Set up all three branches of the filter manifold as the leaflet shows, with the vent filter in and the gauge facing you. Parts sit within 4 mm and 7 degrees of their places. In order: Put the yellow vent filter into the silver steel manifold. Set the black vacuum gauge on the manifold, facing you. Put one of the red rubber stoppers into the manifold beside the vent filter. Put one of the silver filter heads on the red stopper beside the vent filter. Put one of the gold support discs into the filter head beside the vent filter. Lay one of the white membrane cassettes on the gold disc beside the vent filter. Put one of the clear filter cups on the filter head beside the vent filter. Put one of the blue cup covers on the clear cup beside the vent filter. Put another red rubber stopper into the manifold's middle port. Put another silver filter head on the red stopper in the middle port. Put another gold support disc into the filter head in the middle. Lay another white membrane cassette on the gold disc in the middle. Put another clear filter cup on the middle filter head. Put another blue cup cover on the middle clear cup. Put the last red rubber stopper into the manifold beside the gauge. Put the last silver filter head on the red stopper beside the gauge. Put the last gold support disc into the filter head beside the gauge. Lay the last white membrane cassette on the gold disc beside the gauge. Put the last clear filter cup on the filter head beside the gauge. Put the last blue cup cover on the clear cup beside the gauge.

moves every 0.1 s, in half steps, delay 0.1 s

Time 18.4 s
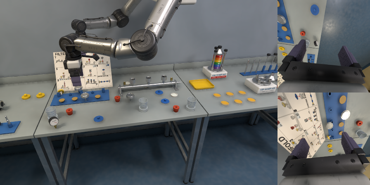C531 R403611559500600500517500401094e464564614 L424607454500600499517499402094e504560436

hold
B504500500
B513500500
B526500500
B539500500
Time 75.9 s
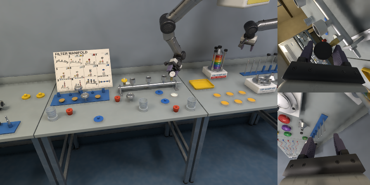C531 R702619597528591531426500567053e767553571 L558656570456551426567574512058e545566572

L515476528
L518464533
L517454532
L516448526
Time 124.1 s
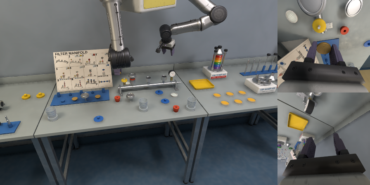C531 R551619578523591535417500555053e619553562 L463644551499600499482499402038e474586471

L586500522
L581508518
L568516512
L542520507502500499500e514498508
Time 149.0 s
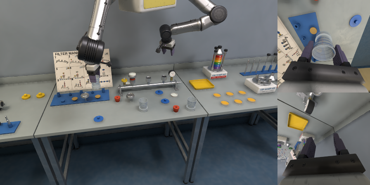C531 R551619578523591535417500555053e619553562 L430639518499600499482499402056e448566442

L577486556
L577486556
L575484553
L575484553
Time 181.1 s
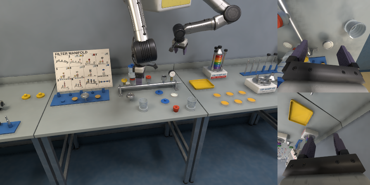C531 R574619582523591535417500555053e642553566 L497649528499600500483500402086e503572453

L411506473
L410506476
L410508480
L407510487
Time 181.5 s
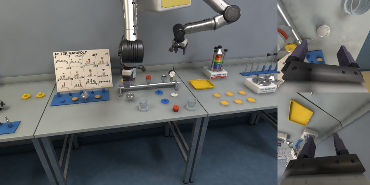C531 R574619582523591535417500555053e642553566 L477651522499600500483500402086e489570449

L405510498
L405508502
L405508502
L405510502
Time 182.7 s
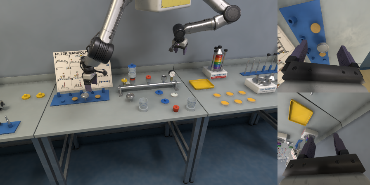C531 R574619582523591535417500555053e642553566 L416657523499600500483500402086e453572461

L450548503
L469548503
L486544499
L496536500
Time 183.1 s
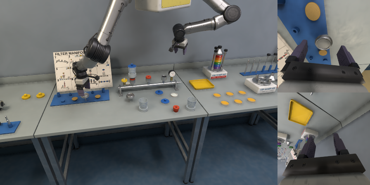C531 R574619582523591535417500555053e642553566 L404667523500600500483500402086e448576471

L499526498
L502520499
L502514499
L500510500
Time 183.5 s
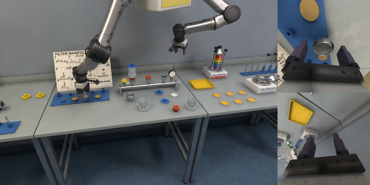C531 R574619582523591535417500555053e642553566 L403674523499600500483500402086e449579475

L500506500
hold
hold
hold
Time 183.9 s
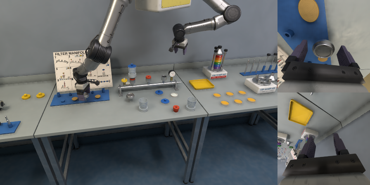C531 R574619582523591535417500555053e642553566 L403675523499600500483500402086e449579476

L500502500499500498483
L498506501499500498460
L498504501500500500460
L501500502501500502460
L500500500500500500460
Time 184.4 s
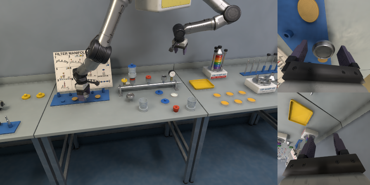C531 R574619582523591535417500555053e642553566 L403676523500600500482500402083e448580477

L500500500500500500460
L500500500500500500460
L500500500500500500460
L500500500500500500490
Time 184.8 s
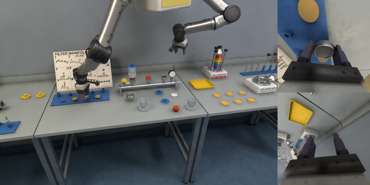C531 R574619582523591535417500555053e642553566 L403676523500600500482500402058e449580477

L500500500500500500490
L500500500500500500490
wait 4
L500484500
L502466499
L505452497e493478462
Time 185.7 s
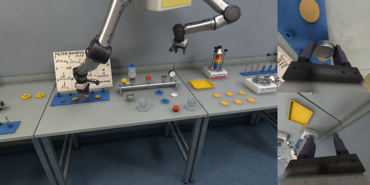C531 R574619582523591535417500555053e642553566 L404673524500600500483500402057e449579476

L512444497
L531444497
L552450494
L571462489
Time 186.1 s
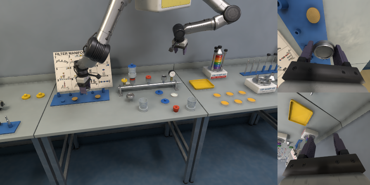C531 R574619582523591535417500555053e642553566 L409662523499600500482500402057e449574467

L583474486
L591478488
L593480490
L591478488
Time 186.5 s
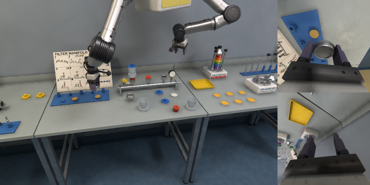C531 R574619582523591535417500555053e642553566 L427655520499600500482500402057e457571456

L591478488
L593478490
L590480494
L590480501
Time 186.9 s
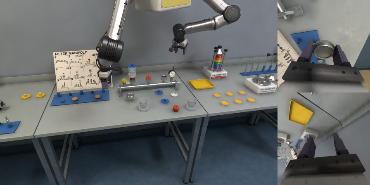C531 R574619582523591535417500555053e641553566 L447651518499600500483500402057e467568449

L588482509
L590486517
L592490523
L591490526e556512510
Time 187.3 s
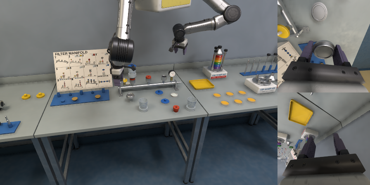C531 R574619582523591535417500555053e641553566 L467647520499600500482500402057e479568446

L588490526
L587488524
L590486524
L589486527
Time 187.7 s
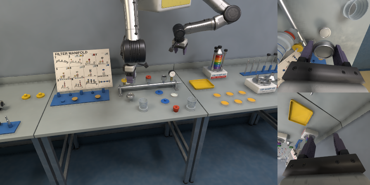C531 R574619582523591535417500555053e641553566 L486645526499600500482500402057e493570449

L589488530
L578490539e555512532
L566492551
L551494567
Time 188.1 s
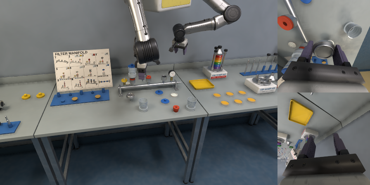C531 R574619582524591535417500555053e641553566 L505643533499600500483499402057e507572454

L539496579
L529498585e525536576
L522502585
L516504568
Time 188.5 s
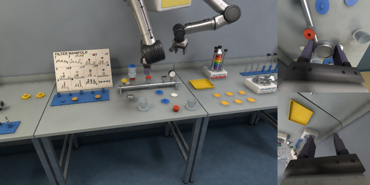C531 R574619582523591535417500555053e642553566 L513642551499600500483500402057e515578468

L511506549
L504506530
L499508522
L498508513
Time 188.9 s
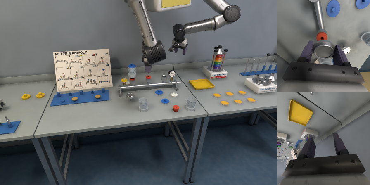C531 R574619582523591535417500555053e641553566 L515644561500600500482500402057e518583480

L499508506
L501508502
L500508500
hold
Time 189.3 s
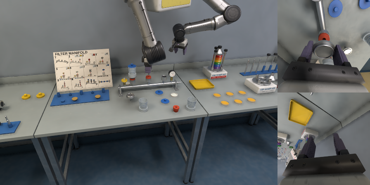C531 R574619582523591535417500555053e641553566 L515646562500600500482500402057e518583482

hold
hold
L500502500
L500504500
L500504500
